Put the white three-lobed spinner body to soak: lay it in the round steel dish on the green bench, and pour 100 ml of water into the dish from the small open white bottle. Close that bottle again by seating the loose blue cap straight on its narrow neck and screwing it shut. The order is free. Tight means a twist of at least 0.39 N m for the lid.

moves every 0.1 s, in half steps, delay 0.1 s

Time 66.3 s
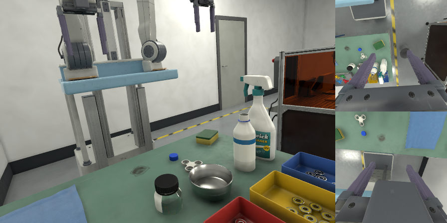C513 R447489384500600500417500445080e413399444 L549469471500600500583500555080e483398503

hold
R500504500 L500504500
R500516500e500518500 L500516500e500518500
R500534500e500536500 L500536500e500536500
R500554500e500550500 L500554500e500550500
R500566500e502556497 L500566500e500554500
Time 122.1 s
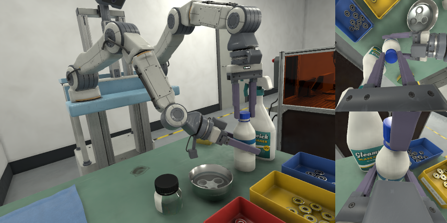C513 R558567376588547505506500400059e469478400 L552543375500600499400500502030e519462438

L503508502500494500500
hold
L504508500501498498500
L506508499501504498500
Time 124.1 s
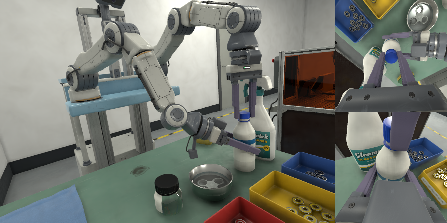C513 R558567376588547506506500400059e469478400 L552543374501600500400501502030e519462438

L500508504
L500508504500500500500
L498508506500506500500
L501508506
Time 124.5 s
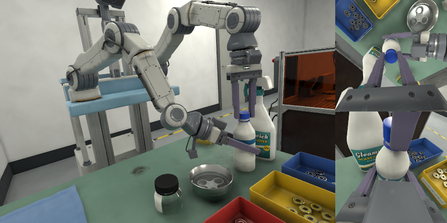C513 R558567376588547506506500400059e469478400 L552543375501600499400501501030e519462438

L502508504502502501500
L502508504502494501500
L504508505
L504508505500496500500
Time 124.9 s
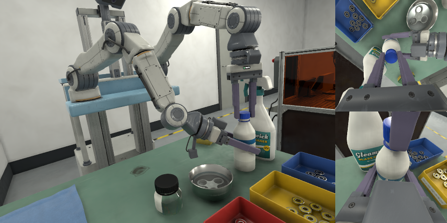C513 R558567376588547506506500400059e469478400 L552543375500600499400500501030e519462438

L504508505500504500500
L503510502
hold
hold
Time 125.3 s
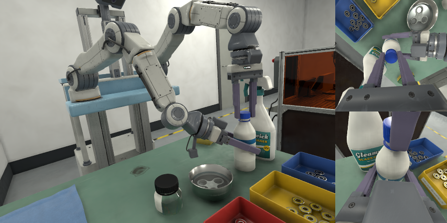C513 R559567376588548505506500400059e469478400 L552543375500600499400500502030e520462438

L502510504501502498500
hold
hold
L502508501501502498500
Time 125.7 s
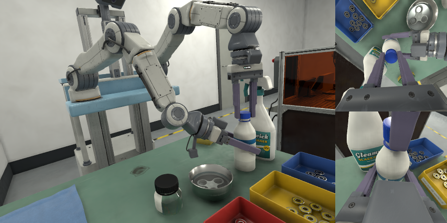C513 R559567376588548505506500400059e469478400 L552543375500600499400500503030e519462438

L502506501501514498500
L500506500501536498500
L500504500501570498500
L500504500501598498500
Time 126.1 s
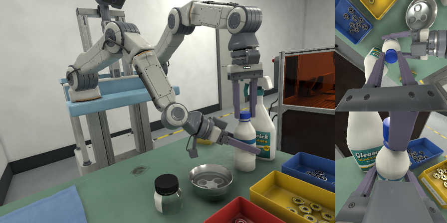C513 R559567376588548506506500400059e469478400 L552543375500600499401500514030e519462438

L502504501501616498500
L502504501501624498500
L503504502501626498500
L503504502499626497500
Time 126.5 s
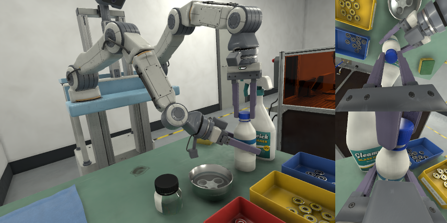C513 R559567376588548506506501400059e469478400 L552544375499600500427500569030e519463438

L504504500499626497500
L504504500499628497500
L506502499499628497500
L506502499499628497500
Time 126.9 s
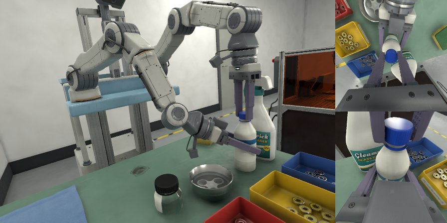C513 R559567376588548506506501400059e469478400 L552544375499600500488500599030e519463438

L506502499499628497500
L506502499497628498500
L504502498497626498500
L505502496497626498500
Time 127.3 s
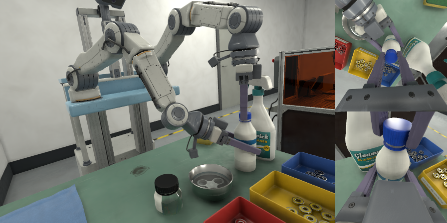C513 R559567375588548506506501400059e469478400 L552544375499600501555500583030e520463438

L505500496497626498500
L505500496497628498500
L503500495497628498500
L503502495497628498500
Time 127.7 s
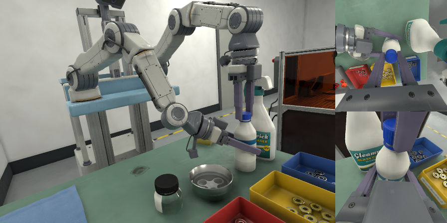C513 R559567375588548506506501400059e469478400 L552544375499600501596501529030e520463438

L503502495497628498500
L500502496497628498500
L500500496496628500500
L500500496496624500500
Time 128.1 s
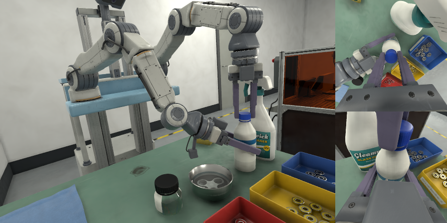C513 R558567375588547505506501400059e469478400 L552544375500600501592501461030e520463438

L500500496497620501500
L499500497497610501500
L499500497497598501500
L499502497497582501500
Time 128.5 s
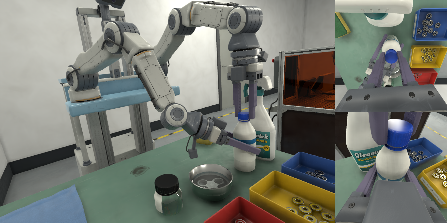C513 R558567375588547505506501400059e469478400 L553544375500600501550501413030e520463438

L499500497497564501500
L498500499497550501500
L498500499497536501500
L498500499498526499500
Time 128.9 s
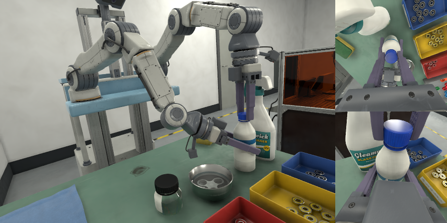C513 R558567375588547504505500400059e469477400 L553544375500600500518500402030e520463438

hold
hold
hold
hold
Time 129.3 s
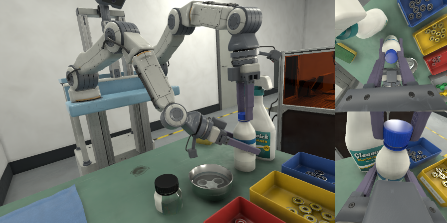C513 R558567375588547504504500400059e469477400 L553544375501600500511500401030e519463438

L498500499499504502515
L498500499499504502514
hold
hold
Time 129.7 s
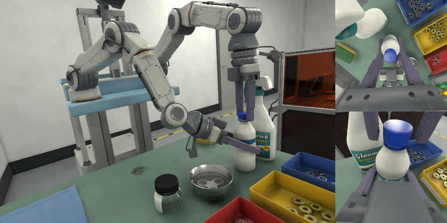C513 R558567376588547506506501400059e469478400 L552544375500600500510500400044e519463438

R500502500500500500521
L500498500
L500494500
L500482500
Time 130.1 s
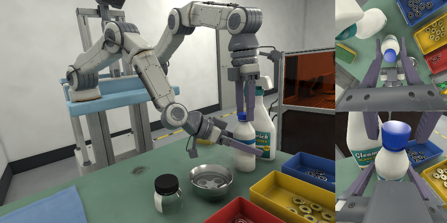C513 R558567376588547506506501400080e469478400 L553544375500600500509500400044e520463438

R496498500 L499466502
R486496500 L494448513
R472488499 L487434525
R452478498 L479428541
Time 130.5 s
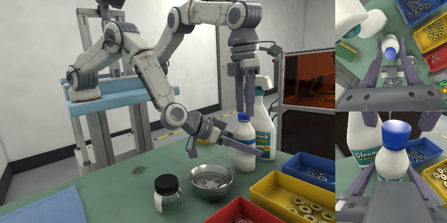C513 R557567376588547506506501400080e468476400 L552538376500600500509500400044e518459440

R435466494 L474428552
R421452495 L476440549
R418444495 L483456539
R431446497 L491476522
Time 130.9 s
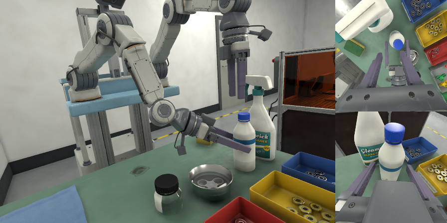C513 R547561375588547506506501400080e462467398 L548527383500600500509500400044e515448447

R449458498 L495488511
R469474500
hold
hold
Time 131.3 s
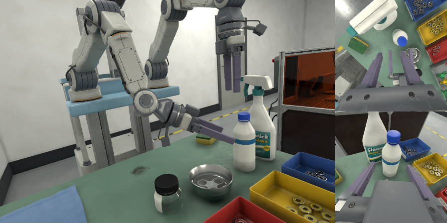C513 R539555375588547506506501400080e457461398 L548525385500600500509500400044e514446449

hold
hold
hold
hold
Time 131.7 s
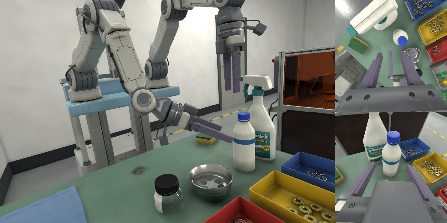C513 R539554375588547506506501400080e457461398 L548525385500600500509500400044e514446449

hold
hold
hold
hold
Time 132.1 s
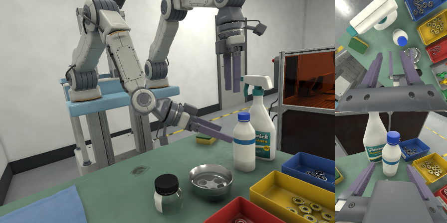C513 R539554375588547506506501400080e457461398 L548525385500600500509500400044e514447449

hold
hold
hold
hold
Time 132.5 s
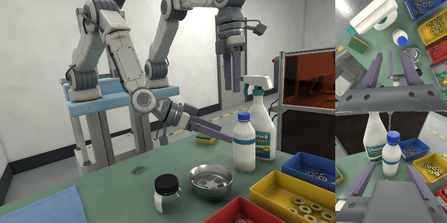C513 R539554375588547506506501400080e457461398 L548525385500600500509500400044e514447449

hold
hold
hold
hold
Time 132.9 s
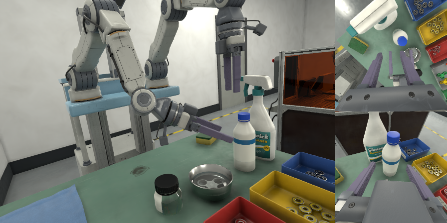C513 R539554375588547506506501400080e457461398 L548525385500600500509500400044e514447449

done
